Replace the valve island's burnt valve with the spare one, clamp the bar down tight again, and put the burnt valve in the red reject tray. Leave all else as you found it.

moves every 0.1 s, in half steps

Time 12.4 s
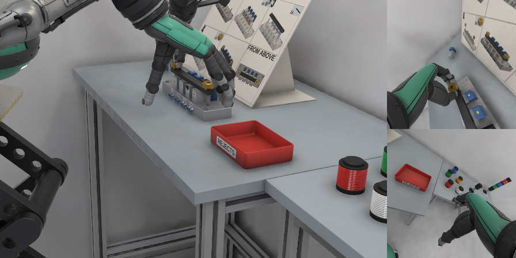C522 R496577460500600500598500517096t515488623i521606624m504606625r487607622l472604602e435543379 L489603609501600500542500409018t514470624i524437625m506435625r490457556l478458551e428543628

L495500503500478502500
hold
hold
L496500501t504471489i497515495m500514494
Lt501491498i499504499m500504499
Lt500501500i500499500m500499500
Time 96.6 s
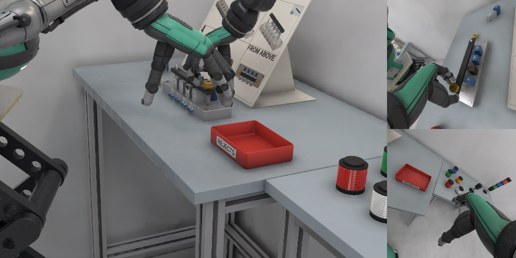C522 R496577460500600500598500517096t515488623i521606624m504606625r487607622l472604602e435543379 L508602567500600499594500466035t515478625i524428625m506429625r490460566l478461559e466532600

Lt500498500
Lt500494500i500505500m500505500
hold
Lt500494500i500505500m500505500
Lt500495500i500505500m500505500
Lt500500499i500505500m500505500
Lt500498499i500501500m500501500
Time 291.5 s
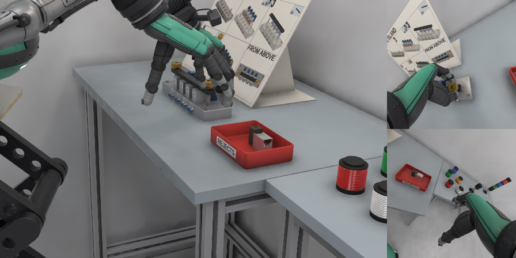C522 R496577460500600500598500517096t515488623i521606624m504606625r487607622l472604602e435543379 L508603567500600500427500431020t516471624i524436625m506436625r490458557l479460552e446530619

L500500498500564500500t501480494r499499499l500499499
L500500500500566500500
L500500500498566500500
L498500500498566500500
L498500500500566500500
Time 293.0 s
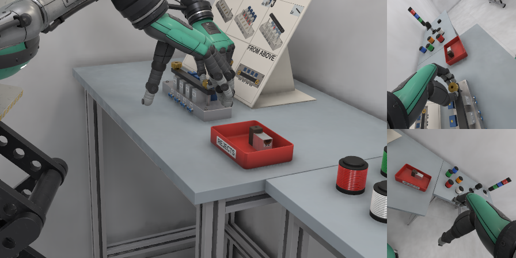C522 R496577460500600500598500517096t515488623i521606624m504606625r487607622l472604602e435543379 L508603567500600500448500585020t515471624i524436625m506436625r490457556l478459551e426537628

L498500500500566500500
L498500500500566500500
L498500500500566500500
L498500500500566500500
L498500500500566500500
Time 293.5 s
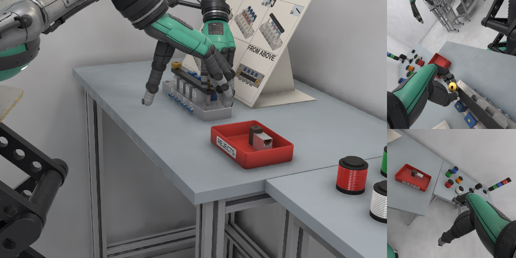C522 R496577460500600500598500517096t515488623i521606624m504606625r487607622l472604602e435544379 L508603567501600500505500600020t516471624i524436625m506436625r490457556l478459551e439535623

L498500500500566500500e556494468
L498500500502566500500
L498500500502566500500
L498500500502566500500e549496462
L498500502502566500500
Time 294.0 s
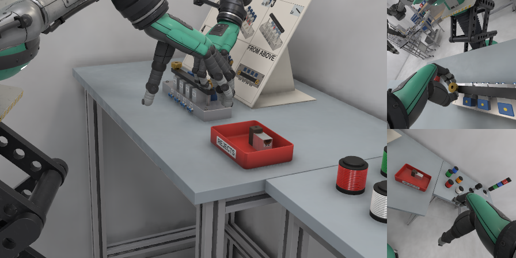C522 R496577460500600500598500517096t515488623i521606624m504606625r487607622l472604602e435544379 L508603567500600499560500580020t516471624i524436625m506436625r490457556l478459551e452534615

L498500502502566500500
L498500502502566500500e539496462
L498500502502566500500
L500500502502564500500e531488464
L500500502502564498500
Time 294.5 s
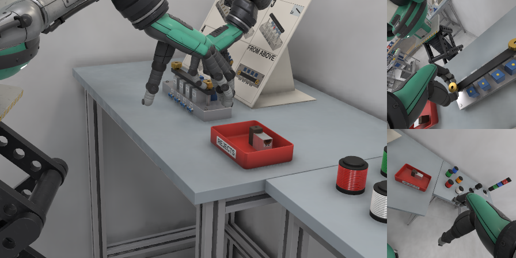C522 R496577460500600500598500517096t515488623i521606624m504606625r487607622l472604602e435544379 L508603567500600499595501533020t516471624i524436625m506437625r490457556l478459551e462533605

L500500502502566498500e521488472
L500500502502566498500
L500500502502566500500
L500500502500564500500e510490484
L500500502500544500500
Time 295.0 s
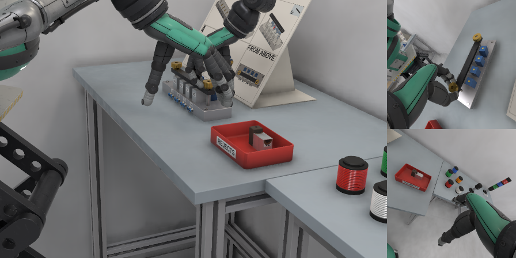C522 R496577460500600500598500517096t515488623i521606624m504606625r487607622l472604602e435544379 L508603567500600499597500474020t516471624i524436625m506436625r490457556l478459551e466531600

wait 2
Lt501482495i498507498m500507497
Lt500493498i499503499m500503499
Lt500501500i500499500m500499500
Lt500501500
Lt500501500i501498500m500498500
Lt500502500i500498500m500498500
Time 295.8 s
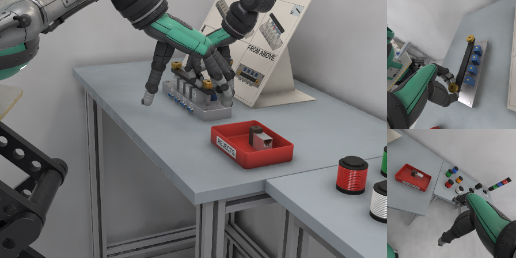C522 R496577460500600500598500517096t515488623i521606624m504606625r487607622l472604602e435544379 L508603567500600500594500467025t516474624i524434625m506434625r490457556l478459551e466530599

Lt500504500i500495500m500495500r500500501
Lt500505500m500495500r500500503l501502503
Lt500503500r500502506l501502506
Lt499501500r500501503l500501504
L500500500500498500500r500502505l500501502
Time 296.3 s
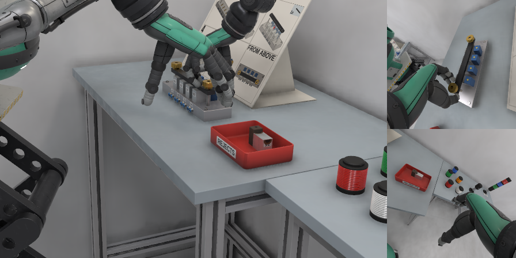C522 R496577460500600500598500517096t515488623i521606624m504606625r487607622l472604602e435544379 L508603567500600500594500467034t515478624i524429625m506429625r490458561l478460556e466530599

L500500500500470500500r500501504l500500502
L500500500500432500500r500501504e491506514
L500500500500410500500
L500498502500404500500r500500502l501500502
L498500502500404500500e463508545
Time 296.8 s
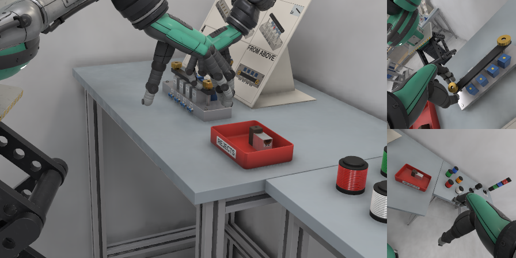C522 R496577460500600500598500517096t515488623i521606624m504606625r487607622l472604602e435544379 L508603567500600501595500532034t515478624i524429625m506429625r490459566l479461558e463533604

L500498502498402500500
L500498502498402500500l500500501e445500555
L498498502498402500500
L498498500498404500500
L498498500498404500500e422502554
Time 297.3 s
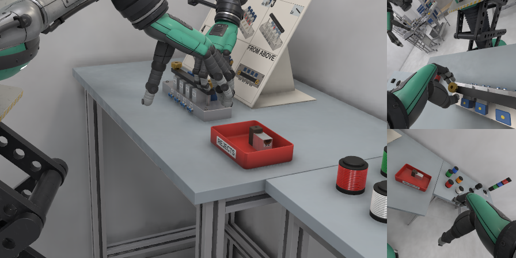C522 R496577460500600500598500517096t515488623i521606624m504606625r487607622l472604602e435544379 L508603567500600500537500593034t515478624i524429625m506429625r490459566l479461560e449534617

L498498500500404498500
L498498500500402498500
L496500499498402498500
L496500499498404498500
L498498498498408498500
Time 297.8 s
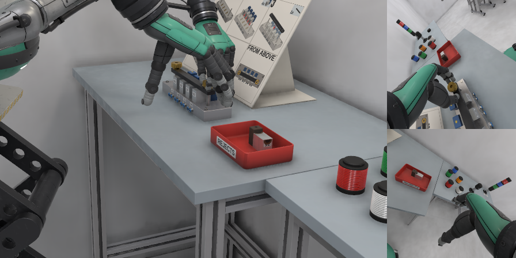C522 R496577460500600500598500517096t515488623i521606624m504606625r487607622l472604602e435544379 L508603567499600501452499588034t515478624i524429625m506429625r490459566l479461560e429536627

L500498498500412498500
L498498498500416500500
L498498498500418498500
L498498498500416498500
L500498498500412498500e513506495
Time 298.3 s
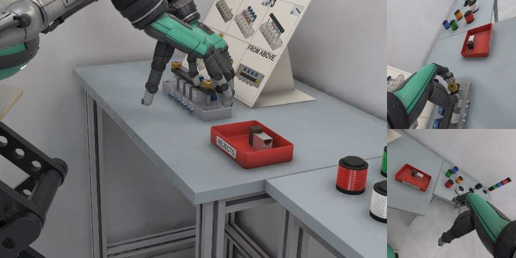C522 R496577460500600500598500517096t515488623i521606624m504606625r487607622l472604602e435544379 L507603567499600500405499530034t515478624i524429625m506429625r490459566l479461560e421539629

L502498498500408498500
L502500498500406498500
L503498497502404498500
L500498498502404500500
L500498498502402500500
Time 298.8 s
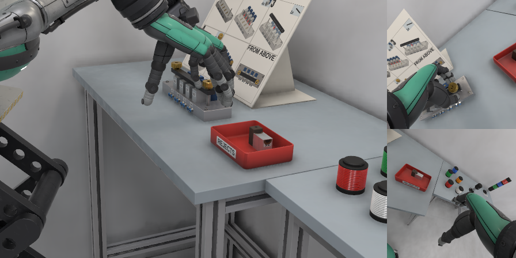C522 R496577460500600500598500517096t515488623i521606624m504606625r487607622l472604602e435544379 L508603567500600499415500448034t515478624i524429625m506429625r490459566l479461560e436537625

L500500498502402502500e597480442
L500500498502404502500
L500498500504404501500e577490439
L498500500503404503500
L500498498502404502500e555498447
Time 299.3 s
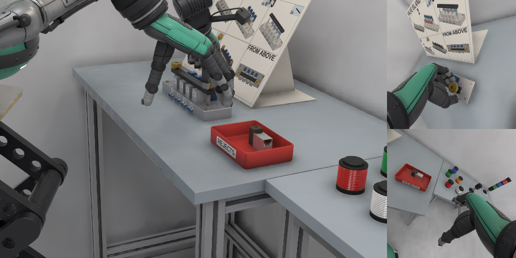C522 R496577460500600500598500517096t515488623i521606624m504606625r487607622l472604602e435543379 L508603567501600500485500401034t515478624i524429625m506429625r490459566l479461560e456535611

L500500498500412502500e543484452
L498500500502446502500
L498498500502480502500
hold
Lt500497500i500502500m500503500
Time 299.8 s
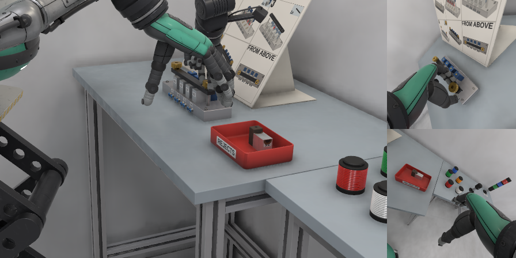C522 R496577460500600500598500517096t515488623i521606624m504606625r487607622l472604602e435544379 L508603567500600500518500402034t515478624i524429625m506429625r490459566l479461560e462533605

Lt500496500i500503500m500504500
Lt500496500m500504500
Lt500496500i500503500m500504500
Lt500497500i500503500m500504500
Lt500497500m500504500
Lt500501500i500499500m500501500
Lt501492498i499502499m500503498r500500498l500500499
Lt501484496i499506499m500507497r500500497l501500497
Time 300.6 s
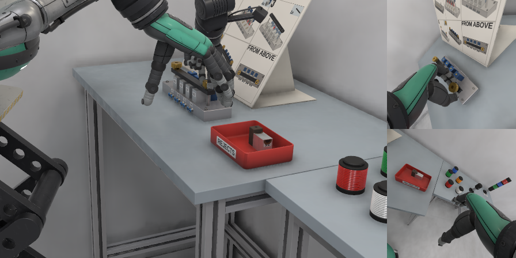C522 R496577460500600500598500517096t515488623i521606624m504606625r487607622l472604602e435544379 L508603567500600500518500402024t515473624i524433625m506434625r490459566l478461560e462533605

Lt501482495i499508499m500508497
L500498500500506500500i499507498r500500497l501499497
L500498502500528500500t502483495i499509498m499510497r500500497l501500497e489492512
L500500502500552500500
L500498502500564500500t502482495r500500497l500500498
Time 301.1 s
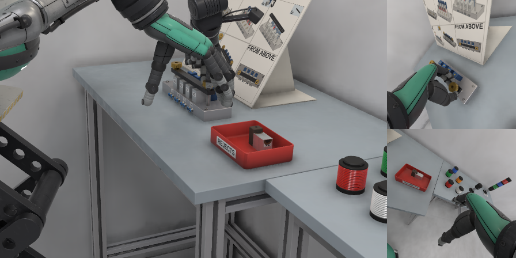C522 R496577460500600500598500517096t515488623i521606624m504606625r487607622l472604602e435544379 L508603567500600500499500400020t515471624i524435625m506436625r490460561l479461555e460532607

L500498500500566500500t501481494l500500498e469488530
L500500500500564500500t501480493i498509497m500509496r500499497l500500498
L500500500500564500500r500499497l500499498
L500500500498566500500
L500500500498566500500e445502543
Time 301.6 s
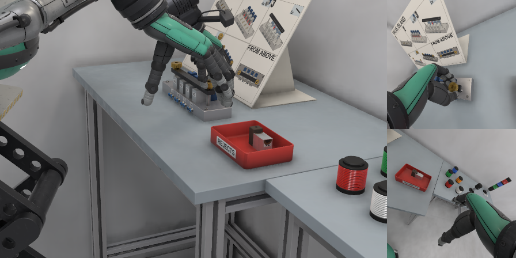C522 R496577460500600500598500517096t515488623i521606624m504606625r487607622l472604602e435543379 L508603567499600500443500418020t516470624i523435625m505436625r490459557l479460552e450531616

L500500500500564498500r500499499l500499499
L500500500500564498500
L500500500500566500500
L500500500500566500500t500480494r499499499
L500500500500566500500e439516527
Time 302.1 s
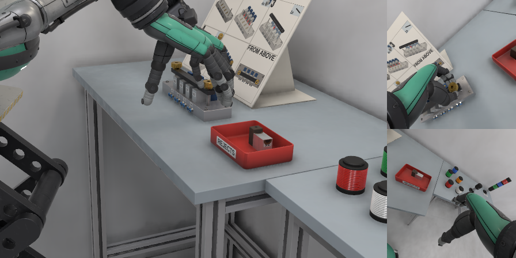C522 R496577460500600500598500517096t515488623i521606624m504606625r487607622l472604602e435544379 L508603567500600501407500464020t515470624i523435625m505436625r490458556l478459551e435534625

L500500500498566500500
L500500500498566500500
L498500500500564500500
L500500500500564500500
L500500500500566500500
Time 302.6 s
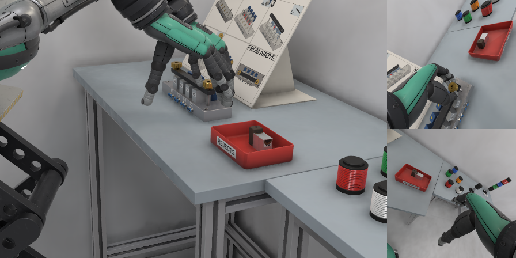C522 R496577460500600500598500517096t515488623i521606624m504606625r487607622l472604602e435544379 L508603567500600501403500522020t514470624i523435625m505436625r489457556l478459551e422538629

L500500500500566500500
L500500500500566500500
L500500500498566500500
L498500500498566500500
L498500500500566500500
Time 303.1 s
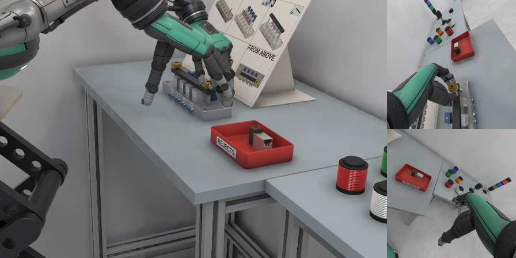C522 R496577460500600500598500517096t515488623i521606624m504606625r487607622l472604602e435544379 L508603567500600500432500573020t514470624i523435625m505436625r489457556l478459551e423538629

L500500500500568500500
L498500500500568500500
L498500500500566500500
L498500500500566500500e554488479
L498500500500566500500
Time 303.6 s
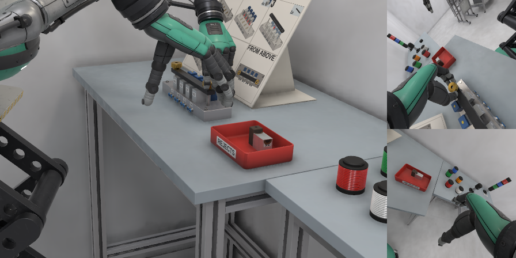C522 R496577460500600500598500517096t515488623i521606624m504606625r487607622l472604602e435544379 L508603567500600500485500599020t514470624i523435625m505436625r489457556l478459551e434536626

L498500500500566500500
L498500500500566500500
L498500500502566500500
L498500498502566500500
L498500500502566500500e549494464
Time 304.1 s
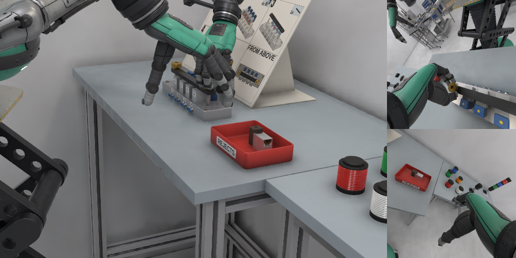C522 R496577460500600500598500517096t515488623i521606624m504606625r487607622l472604602e435544379 L508603567500600500543500590020t514470624i523435625m505436625r489457556l478459551e448536618

L498500500500566500500
L498500500502566500500
L498500500502566500500e541496462
L498500500502566500500
L498500500502566500500e535490463
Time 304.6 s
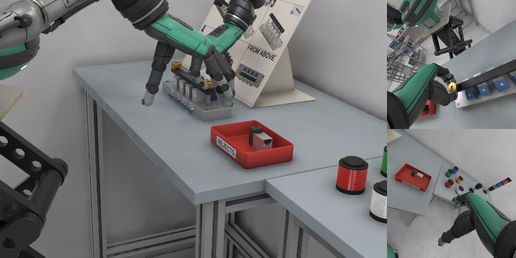C522 R496577460500600500598500517096t515488623i521606624m504606625r487607622l472604602e435544379 L508603567500600499586500551020t514471624i523435625m505436625r489457556l478459551e459535609

L498500500502564500500
L498500500502566500500e526488467
L498500500502566500500
L498500500502566498500
L498500500500566498500e512492482
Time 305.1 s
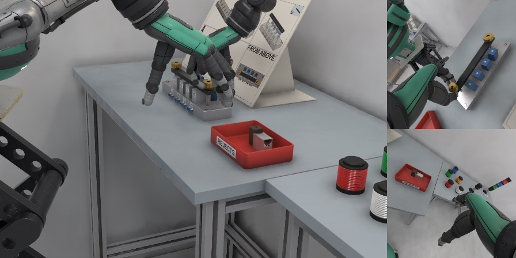C522 R496577460500600500598500517096t515488623i521606624m504606625r487607622l472604602e435544379 L508603567500600500600500494020t515471624i523435625m505436625r489457556l478459551e465533601

L498500500500560498500
L500500502502536500500
L500500502502514500500
hold
hold
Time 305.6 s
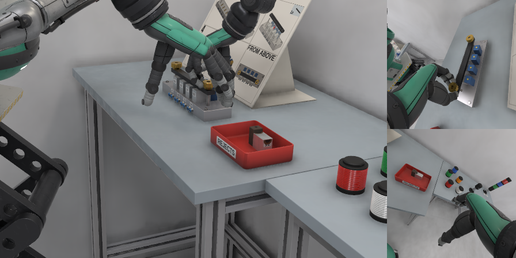C522 R496577460500600500598500517096t515488623i521606624m504606625r487607622l472604602e435544379 L508603567499600500594501466020t515471624i523435625m505436625r489457556l478459551e466532599

Lt500485495i499506498m501506498
Lt500496499i500502500m500502500
Lt500501500i500499500m500499500
Lt500501500i500499500
Lt500501500i500498500m500498500
Lt500502500i500497500m500497500
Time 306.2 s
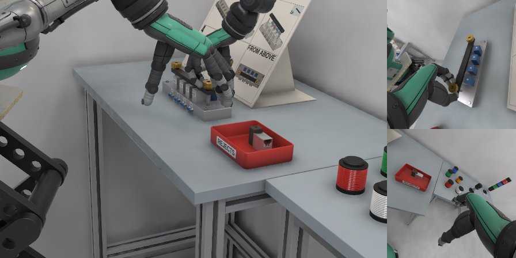C522 R496577460500600500598500517096t515488623i521606624m504606625r487607622l472604602e435544379 L508603567500600500594500466024t515473624i524434625m505435625r489457556l478459551e466532599

Lt500505500i500495500m500494500r500501502l500501501
Lt501506500r500500504l500501503
Lt500504500m501496500r500501504
Lt500501500r500501507l501501505
L500500500500490500500
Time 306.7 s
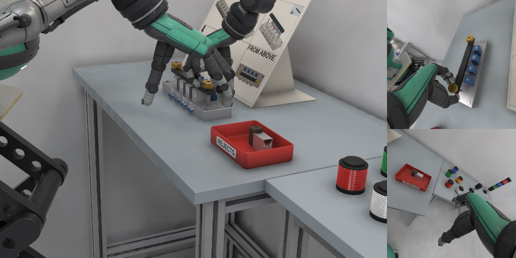C522 R496577460500600500598500517096t515488623i521606624m504606625r487607622l472604602e435544379 L508603567500600500594500466035t515479624i524429625m506428625r490459561l478460554e466532599

L500500500500458500500e494500507
L500500500500424500500r500500502l500500502
L500498502500406498500
L499500504500404500500r500501501l500500502e469508540
L500498502498404500500
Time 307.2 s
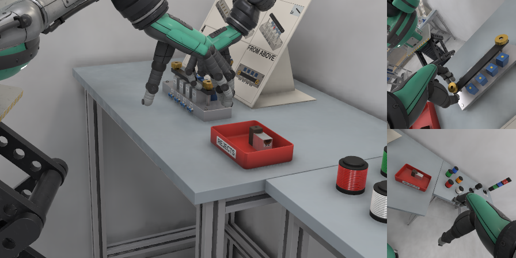C522 R496577460500600500598500517096t515488623i521606624m504606625r487607622l472604602e435544379 L508603567500600501596500528035t515478625i524429625m506428625r490459565l478461558e462534605

L500498502498402500500
L498500502498402500500e442502557
L498500502500404500500
L498498502500404500500
L498498500498404498500
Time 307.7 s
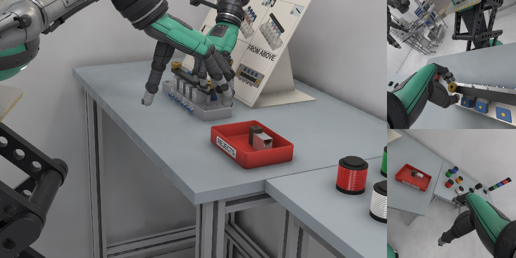C522 R496577460500600500598500517096t515488623i521606624m504606625r487607622l472604602e435544379 L508603567499600501540500592035t515478625i524429625m506428625r490460566l478461559e448535618

L498498500498402498500e420502548
L498498500498402498500
L498498500500404498500
L498500500500406498500
L498498498498410498500
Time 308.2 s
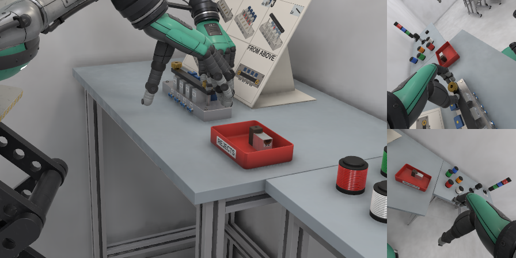C522 R496577460500600500598500517096t515488623i521606624m504606625r487607622l472604602e435544379 L508603568499600501456499590035t515478625i524429625m506428625r490460566l478461559e428537628

L498498498498414498500
L498498498500416498500
L498498498500416498500
L498500498500414498500
L500500498500410498500
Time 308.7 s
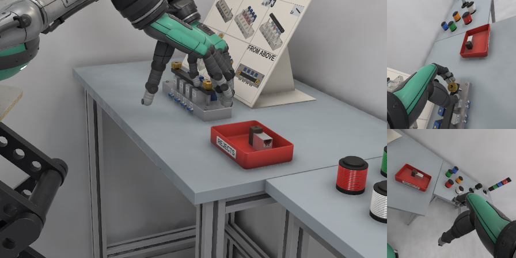C522 R496577460500600500598500517096t515488623i521606624m504606625r487607622l472604602e435544379 L507604567499600500406499533035t515478625i524429625m506428625r490460566l478461559e421539629

L502498498500408498500
L502498498502406498500
L502498498502404500500
L500498498502402500500
L502498498502402500500
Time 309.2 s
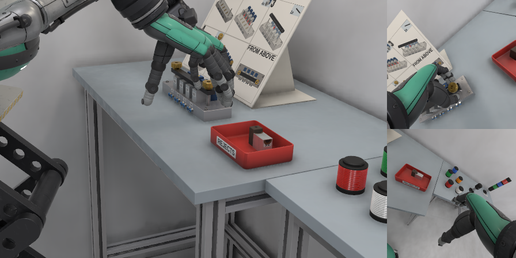C522 R496577460500600500598500517096t515488623i521606624m504606625r487607622l472604602e435544379 L508603567500600499413500451035t515478625i524429625m506428625r490460566l478461559e438536624

L500500498502404500500e593482443
L500500500502404502500
L500498500503404503500
L500498498503404503500e564504443
L498500498502404502500e553490444
